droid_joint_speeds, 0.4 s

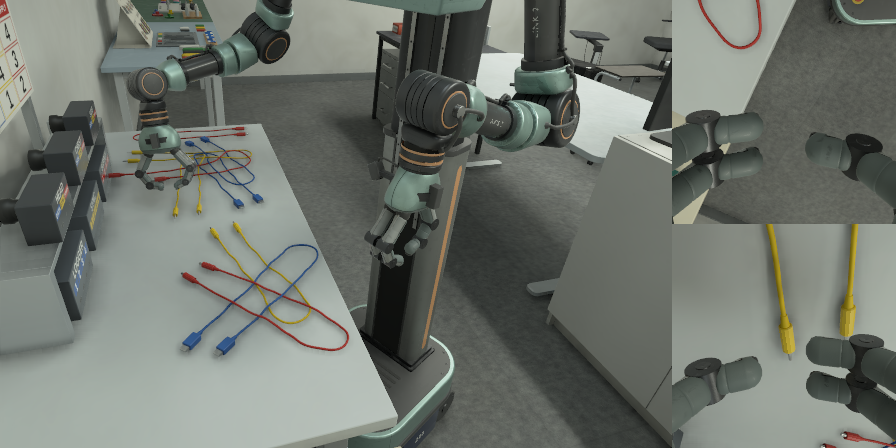R joints -5 27 86 44 -79 -146, 403 -342 55, 7 28 -96, -78 61 12, 24, tips 0 -21 129, 12 20 130, -12 20 130. L joints -14 12 124 12 -104 3, 351 273 169, 9 0 -100, -99 8 -9, 23, tips 0 21 130, 12 -20 131, -12 -20 131. Torso joints 887. Base. Camera 838 587 580, -62 -57 -53, -70 71 5

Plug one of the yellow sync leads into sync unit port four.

[0.04, -0.08, -0.02, -0.07, -0.07, -0.15, 0.81, 0.000, 0.000, 0.000, 0.000, 0.000, 0.000, 0.000, 0.000, 0.000, 0.00, 0.00, 0.00, 0.00, 0.00, 0.00, 0.81, 0.000, 0.000, 0.000, 0.000, 0.000, 0.000, 0.000, 0.000, 0.000, 0.000, 0.000, 0.000, 0.000]
